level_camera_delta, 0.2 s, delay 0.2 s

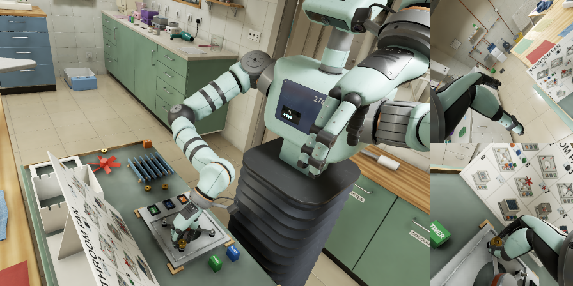R -2 608 504, -1 100 1, -78 0 -63, 11, tips 16 24 104, 13 57 106, 6 38 53. L 152 144 263, 0 100 0, 76 0 65, 81, tips 13 10 103, 18 -89 104, 3 -90 105. Base. Camera 1512, 7 51 86, 99 -14 0

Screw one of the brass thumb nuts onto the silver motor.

R500500501501399499503t500498500i500501499m500500500 L500500500 B500500500
